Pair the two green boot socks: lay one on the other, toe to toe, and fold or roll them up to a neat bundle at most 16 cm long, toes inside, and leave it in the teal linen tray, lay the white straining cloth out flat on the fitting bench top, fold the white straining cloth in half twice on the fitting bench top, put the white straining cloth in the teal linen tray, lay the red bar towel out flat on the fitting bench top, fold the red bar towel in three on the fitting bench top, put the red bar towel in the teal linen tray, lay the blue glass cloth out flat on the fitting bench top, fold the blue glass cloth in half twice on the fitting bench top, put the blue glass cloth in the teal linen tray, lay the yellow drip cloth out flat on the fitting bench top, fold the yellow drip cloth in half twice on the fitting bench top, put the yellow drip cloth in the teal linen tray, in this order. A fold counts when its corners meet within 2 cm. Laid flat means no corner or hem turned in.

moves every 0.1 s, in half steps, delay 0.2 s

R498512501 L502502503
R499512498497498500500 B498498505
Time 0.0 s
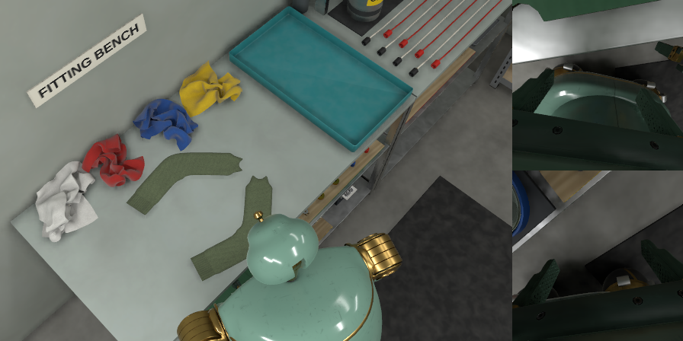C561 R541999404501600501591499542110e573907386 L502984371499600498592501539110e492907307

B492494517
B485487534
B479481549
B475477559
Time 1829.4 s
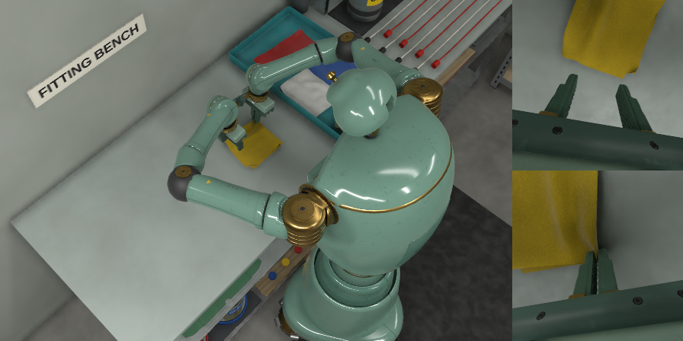C561 R506888514494600495428500570004e584808523 L488871480510599513571502429052e468799398

R516462455509488488500 L514482469512504489500
R516460455509490488500 L513482470512504489500
R520458453510490487500 L514484472509504488500
R520458450512490486500 L515484474509502488497
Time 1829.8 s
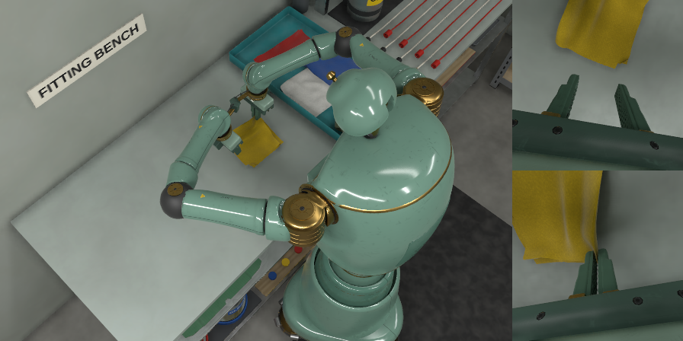C561 R507881513500600502428499569004e581802523 L487867474518596521571503429049e464800387

R521458452510490487500 L516486475510502490507
R521460452510492487500 L516486478512502489500
R522462456512492486500 L517488480512502489500
R524464459512492486500 L517490480510502490500
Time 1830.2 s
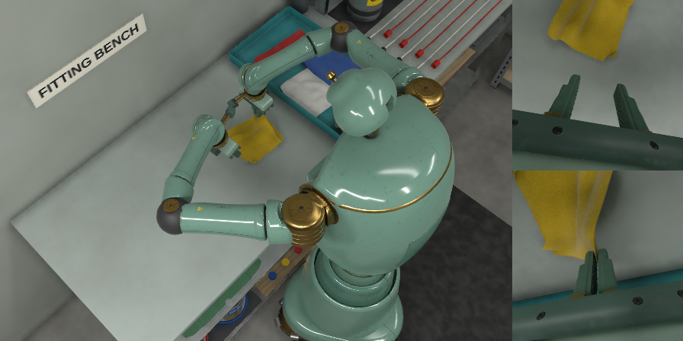C561 R509872509509599511428499569004e577794520 L487863469526592529571502429046e463802377

R524464462510492487500 L516490481510500490500
R522466463510494487500 L516490481510500490497
R521466462510494487500 L516490481510500493507
R522466463510494487500 L514492482510500493500
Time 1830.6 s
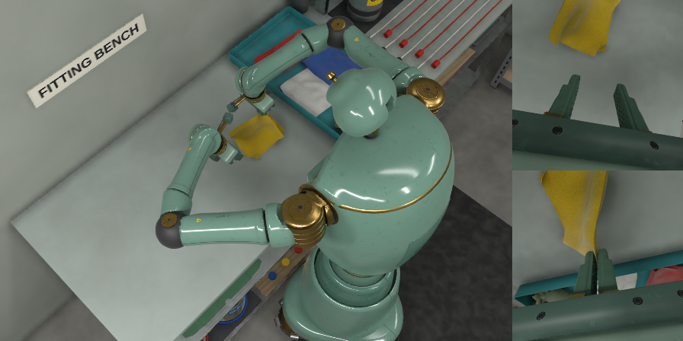C561 R512864505518596520428499569004e573786517 L489861466533587536571502430046e463804369

R526468465510494487500 L517492482508502491500e501514512
R529468466512496486500 L520492483510502490500
R528468467512496486500 L518492484510500490500
R526468465510496487500 L520496483508498491497
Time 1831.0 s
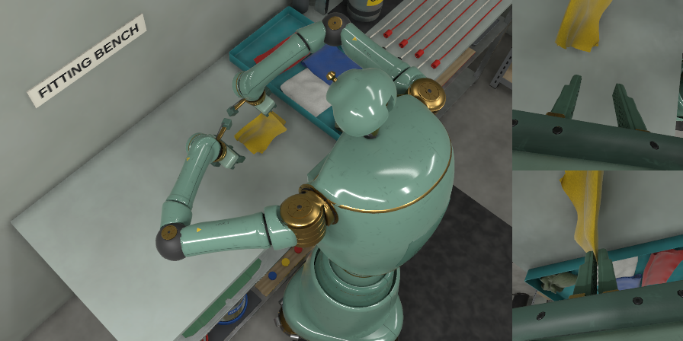C561 R515856501525593528428499569004e569778512 L492859463539582542571502430043e463805362

R526470465510498487500 L521496484508500491507
R525472466512498489500 L519496486508500491500
R525474466510498490500 L519494486508500491500
R526476468510498490500 L519494486510500493500
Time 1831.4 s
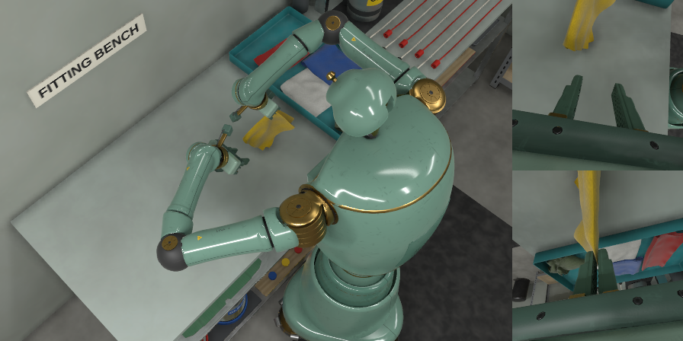C561 R519849496533587536428499569004e565771505 L495857460544576548571503430040e464806356

R528480467508500491500 L523496488510500493500
R528480467508500491500 L524496489508500491496
R528480467507500492500 L526496491508500491500
R528480467507500492500 L526496491508500491500
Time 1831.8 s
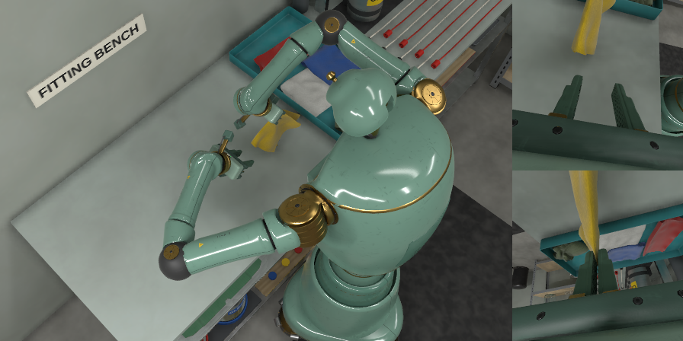C561 R524844490539582542428499569004e563764498 L499855457549569553571503430040e466808351

R526482468507500492500 L526496491507500492500
R523486470505500494500 L523498490508500494500
R519490476504500495500 L518500494506500495500
R514492482503500498500 L514502495503500498503
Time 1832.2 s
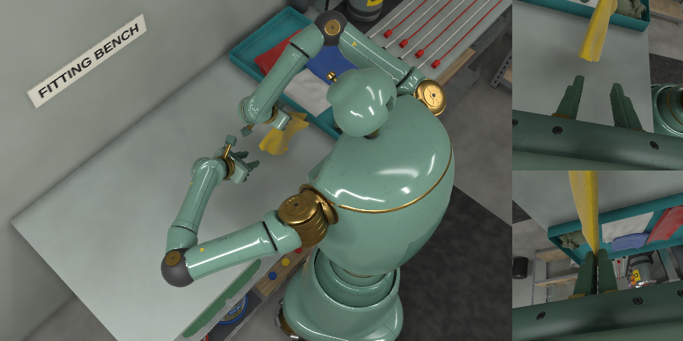C561 R530839484544576547427499569004e562758492 L504854456554562557571502430036e467809347

R509496488502500499500
L505502496500498500497
hold
hold
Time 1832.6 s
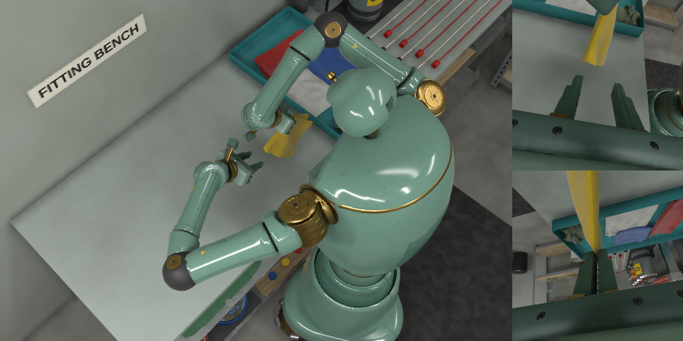C561 R533838481546574549427500569004e561756488 L506853455556559559571503430039e468810346

hold
hold
hold
hold
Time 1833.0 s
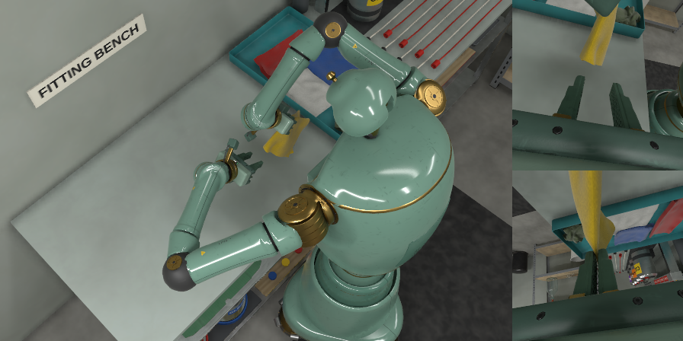C561 R533838481546574549427500569004e561756488 L506853455555558559572503430035e468810345

R502500493 L506504498
hold
R501500492
L503504498
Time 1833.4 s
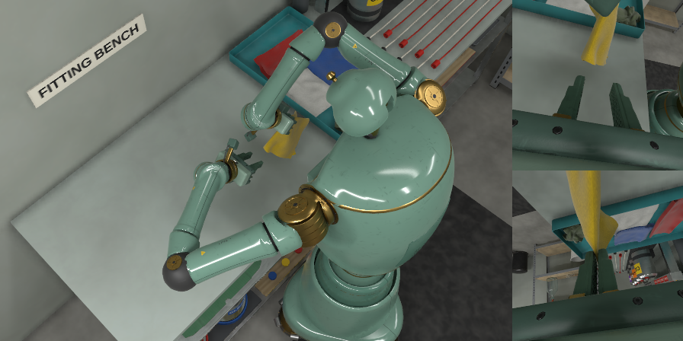C561 R533838481546574549427500569004e561756488 L506853455555558559572503430035e468810346

hold
R502500496
hold
hold
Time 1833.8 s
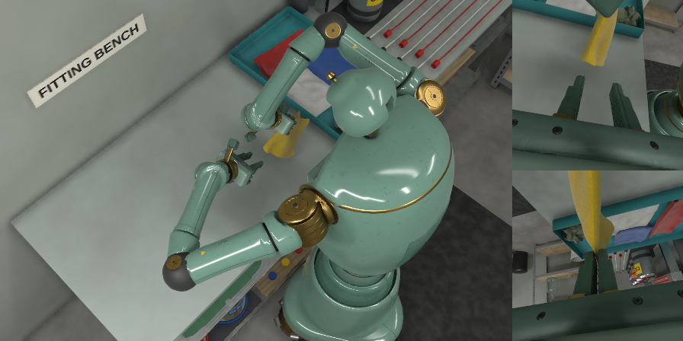C561 R533838481546574549427500569004e561756488 L506853455555558559572503430035e468810346

hold
hold
hold
hold
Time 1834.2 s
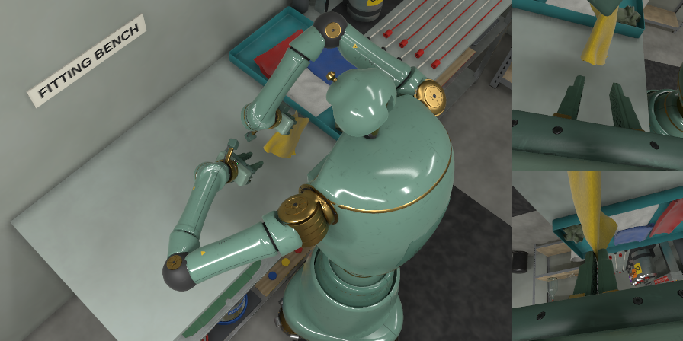C561 R533838481546574549427500569004e561756488 L506853455555558559572503430035e468810346

hold
hold
hold
hold
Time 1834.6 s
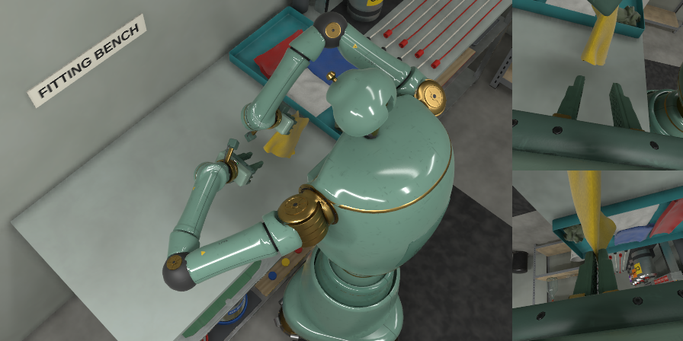C561 R533838481546574549427500569004e561756488 L506853455555558559572503430035e468810346

hold
L505506506498500501505
L505510516
L504512525
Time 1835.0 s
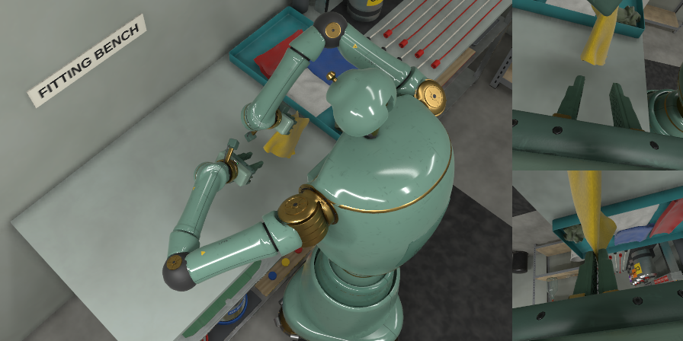C561 R533838481546574549427500569004e561756488 L506853455555558559572503430035e468810346

L503512528500500503504
L504514529
L506514531
L505512526
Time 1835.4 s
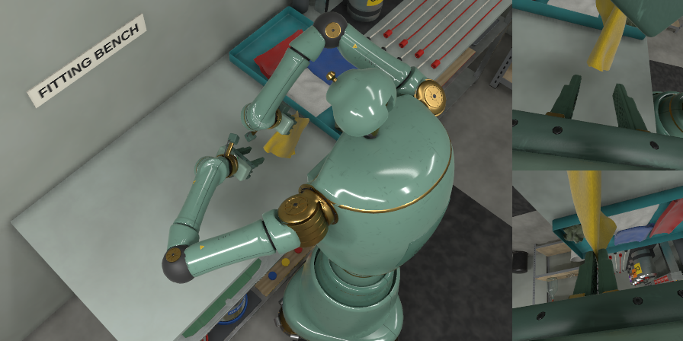C561 R533838481546574549427500569004e561756488 L506855461556559559571503430044e467812351

L504510519
L506508508
L506504501498500501505
hold
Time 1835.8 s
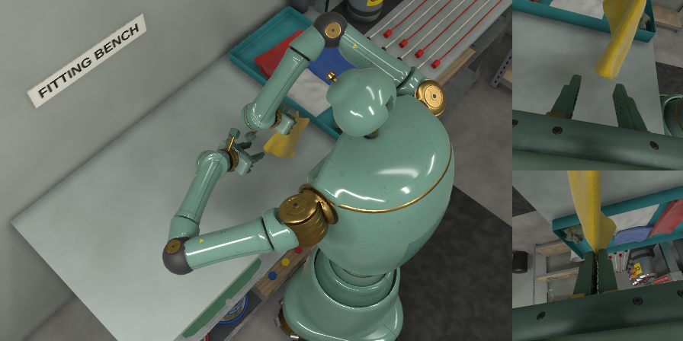C561 R533838481546574549427500569004e561756488 L507857466556559559571503430044e466815357

hold
L503504498501500502497
hold
hold
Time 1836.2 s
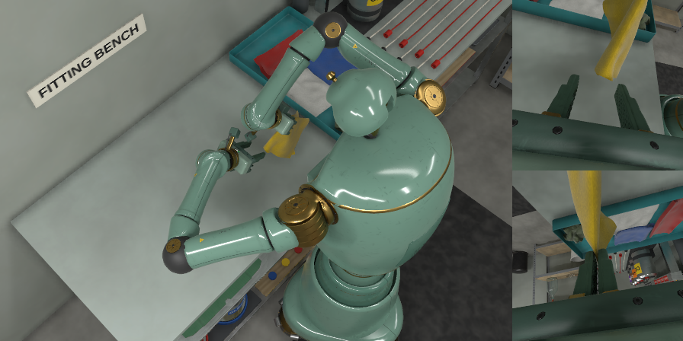C561 R533838481546574549427500569004e561756488 L507857467556559559571502430049e466815358

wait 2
L506502498498504501500
L507502502498508501500
L508502507500514500500
L509502508500518500504
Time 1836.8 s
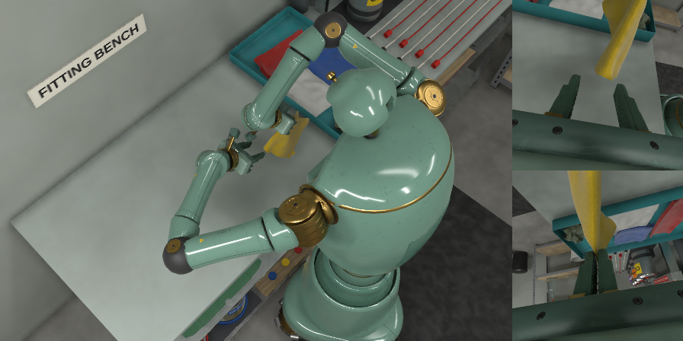C561 R533838481546574549427500569004e561756488 L507857466556559558570503429046e466815358

L510502507500520500500
L510502507500524500500e502514576
L512500506500526500500
L515500506500526500500
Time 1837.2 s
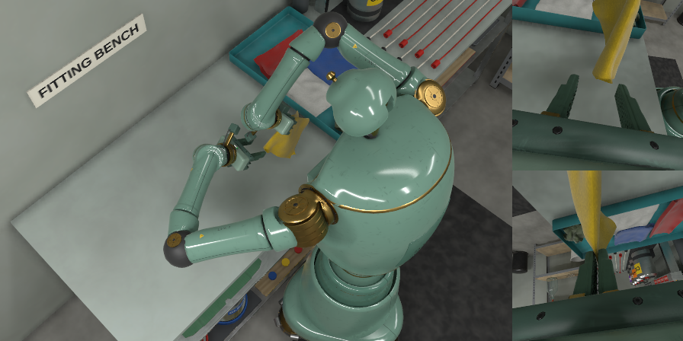C561 R533838481546574549427500569004e561756488 L508857468564558551561502421050e466817364

L515502506500526500500
L518500504500526500500
L521496504502528499500
L522496503502528499500
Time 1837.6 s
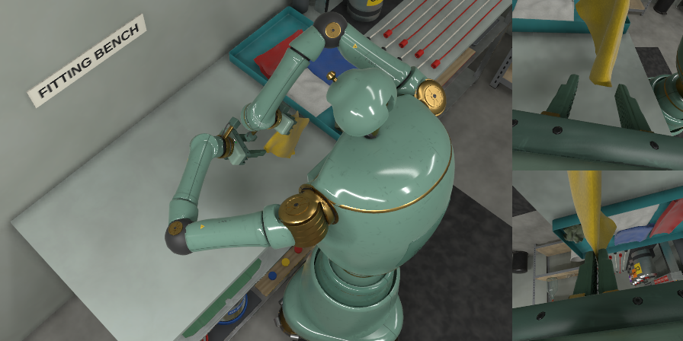C561 R533838481546574549427500569004e561756488 L509857471573557538545502411050e466817372

L523496500502526499500
L523496498502526499500
L522494496502522499500
L524494495501516502500
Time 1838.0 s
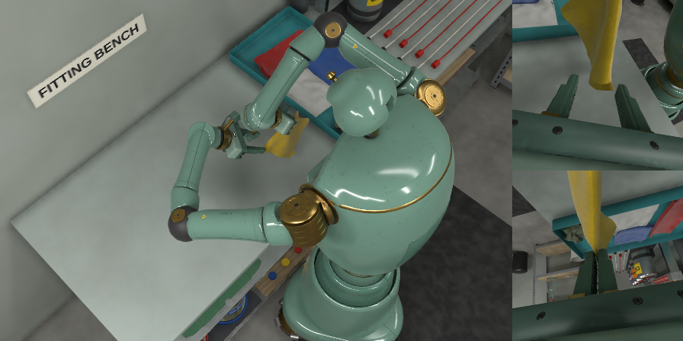C561 R533838481546574549427500569004e561756488 L511857473579556524528502404050e467818382

L523494490501512502500
L524494489
hold
hold
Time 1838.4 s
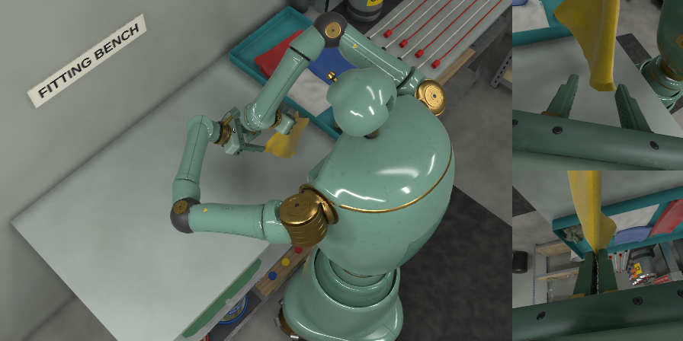C561 R533838481546574549427500569004e561756488 L511857474581556517519502402050e468818387

L522494486503502500500
L521492482501498502504
L520492480500496503500
L517494482501492504500
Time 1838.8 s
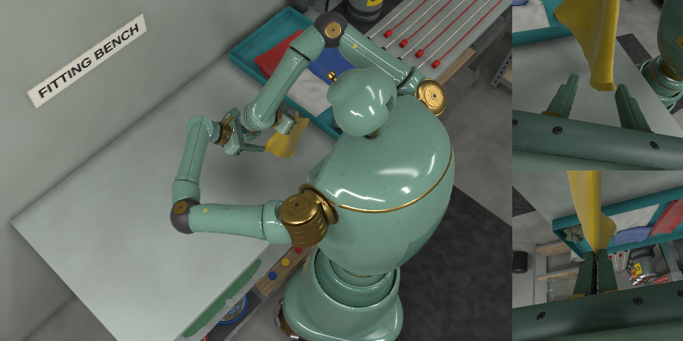C561 R533838481546574549427500569004e561756488 L511857473580556519521502402050e468818386

L518496481501488504500
L518496481499486506500
L515498484499484506500
L512500489499484506503e501498514
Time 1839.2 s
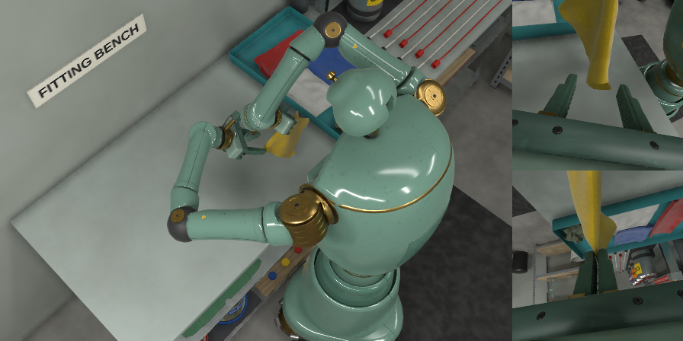C561 R533838481546574549427500569004e561756488 L511857471577559526531502405054e467817380

L511502494499490506500
L512502499500496503495
L516506501498498501500
L520510500498498501500
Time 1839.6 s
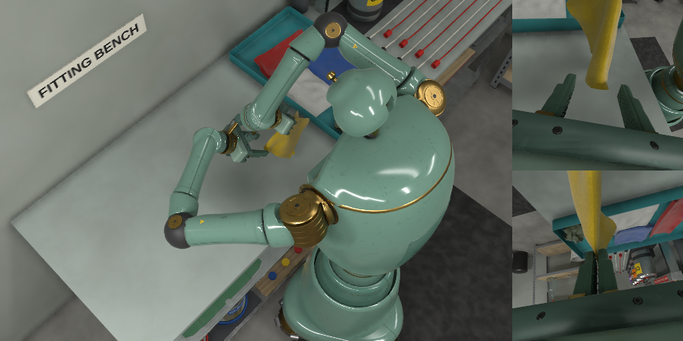C561 R533838481546574549427500569004e561756488 L512857470571562534541503409057e466815375

L524514502500498503500
L526518505
L526520508500498503500
L524518509498498501503
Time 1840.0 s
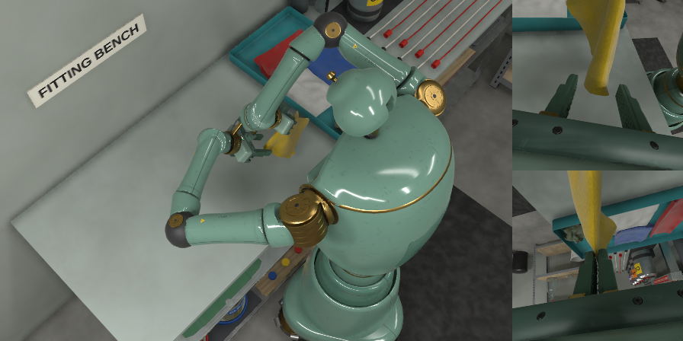C561 R533838481546574549427500569004e561756488 L515859471570562535542503409052e466816376

L519516506498498501500
L514512502500498503495
L510508500
hold
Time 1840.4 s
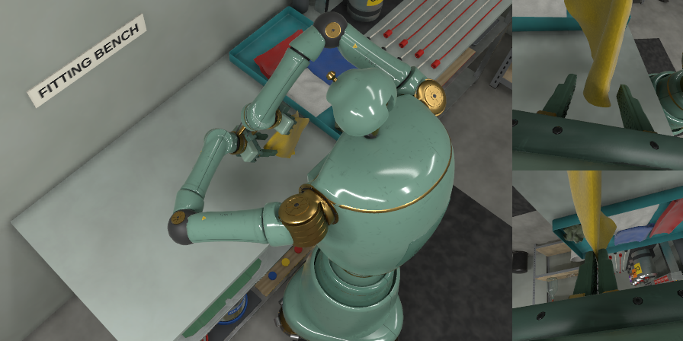C561 R533838481546574549427500569004e561756488 L518862474570563535543502410052e467819379

hold
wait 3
L503504498498498501494
L503506498498498501489
L502506496498498501500
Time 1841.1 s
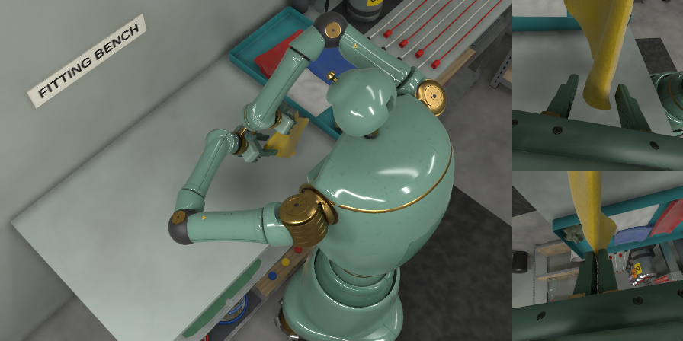C561 R533838481546574549427500569004e561756488 L519862474569563535544503410050e467819379

L502506496498496501494
hold
L502504496501496502496
L503506498501492502500
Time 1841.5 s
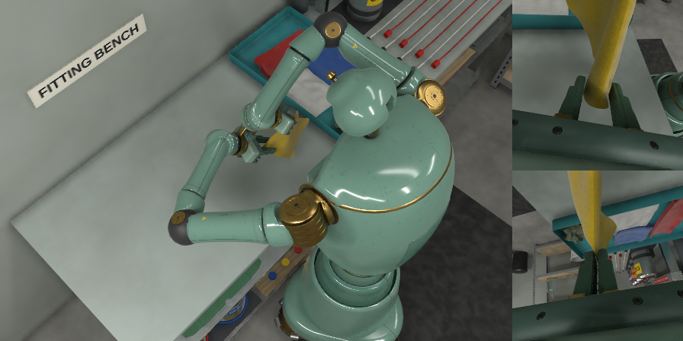C561 R533838481546574549427500569004e561756488 L519863474569563536545502411033e467819378

L503506498498488501496
L505504496498484501500
L503504498500484503497
L505504496500486503500
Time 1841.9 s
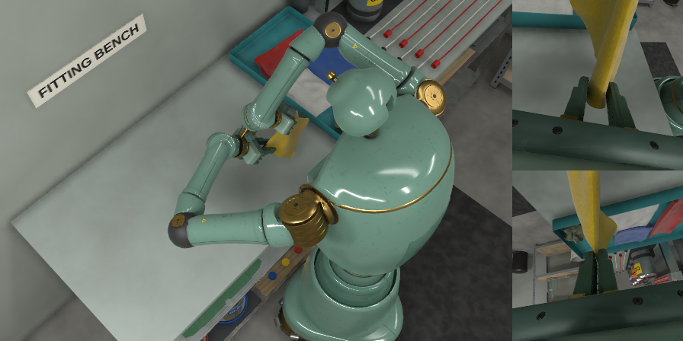C561 R533838481546574549427500569004e561756488 L519864474567563540550502414025e467819376

L503504498500484503496
L505504496498484501500
L506504495498486501500
hold
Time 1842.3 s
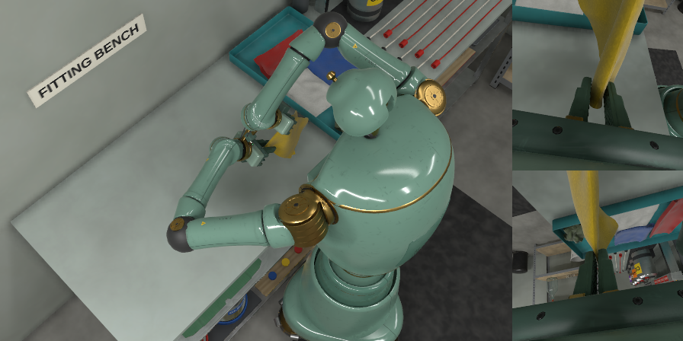C561 R533838481546574549427500569004e561756488 L518864474561563548560503420018e467819373

hold
hold
L503502498500498503504
L506504498500496503494
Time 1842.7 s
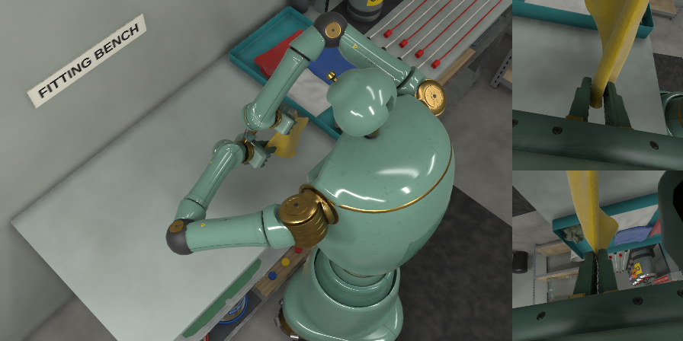C561 R533838481546574549427500569004e561756488 L519864473558563551565502424018e467818372

L509504498500494503500
L509504498500490503490
L509504496498486501497
L509504496498488501500
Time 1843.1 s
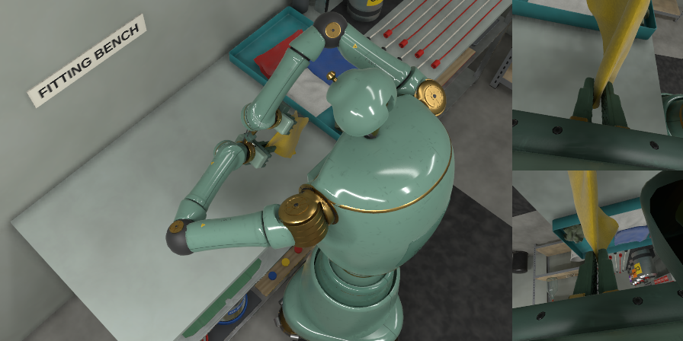C561 R533838481546574549427500569004e561756488 L519864474556563554567503426010e467818372

hold
hold
hold
L508502497500500500497
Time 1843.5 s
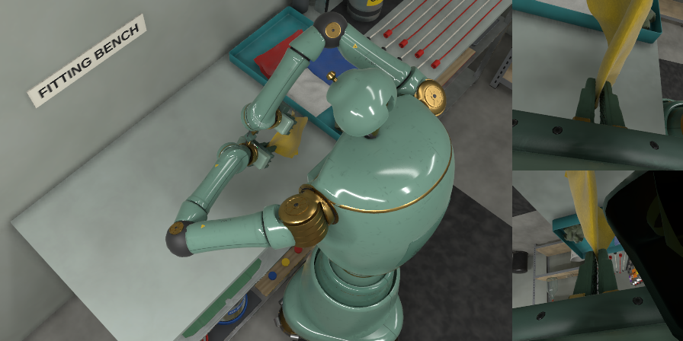C561 R533838481546574549427500569004e561756488 L519864473553563557572503430008e466818370

hold
hold
hold
hold
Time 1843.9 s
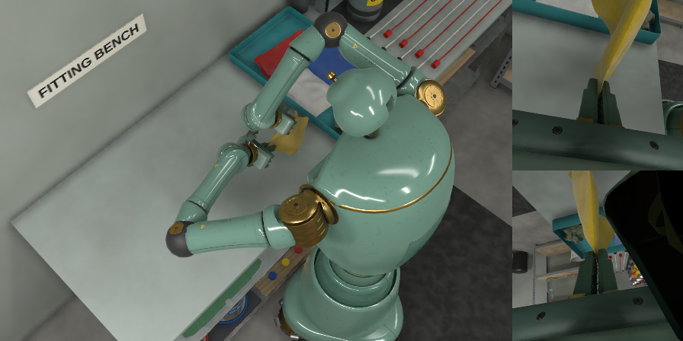C561 R533838481546574549427500569004e561756488 L519864473553562557572502430003e467818370

hold
hold
hold
hold
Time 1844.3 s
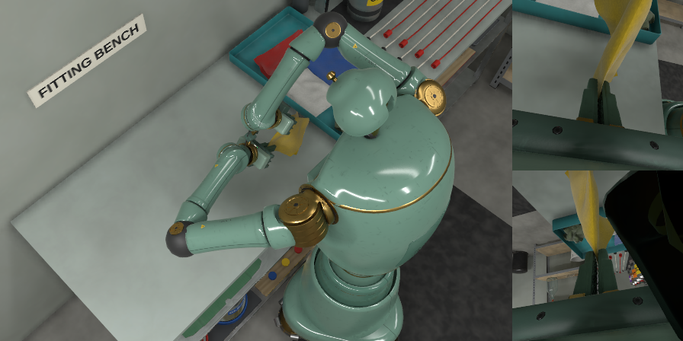C561 R533838481546574549427500569004e561756488 L519864473553562557572502430003e467819370

hold
hold
hold
hold
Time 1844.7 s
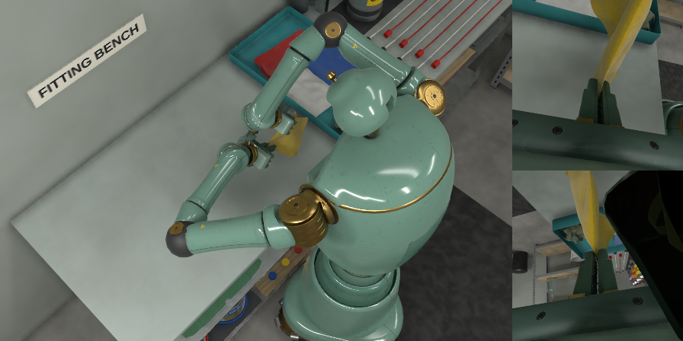C561 R533838481546574549427500569004e561756488 L519864473553562557572502430003e467819370

hold
hold
hold
hold
